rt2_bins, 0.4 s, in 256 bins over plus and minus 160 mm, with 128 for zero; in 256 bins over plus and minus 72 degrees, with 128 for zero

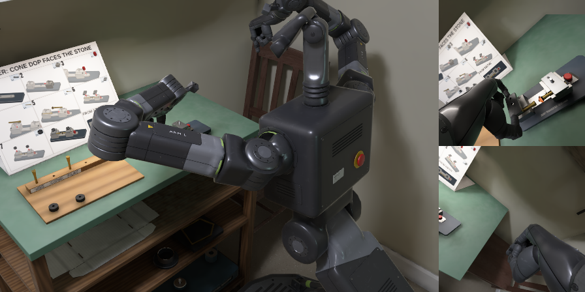R 431 -234 254, 0 -1 -100, 100 0 0, 0, tips 22 44 80, 18 48 125, 6 44 75, -10 40 66, -22 38 59. L 501 173 63, 2 2 -100, -100 3 -2, 27, tips 16 -18 107, 16 -76 108, 6 -45 62, -10 -43 56, -22 -42 51. Camera -457 897 810, 57 -61 -55, -72 -69 2

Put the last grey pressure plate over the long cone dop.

0 128 128 128 128 128 128 255 128 128 128 128 128 128 128 128 128 128 128 128 128 128 128 126 127 129 128 128 128 223 128 128 128 129 129 128 128 128 128 128 128 128 128 128 128
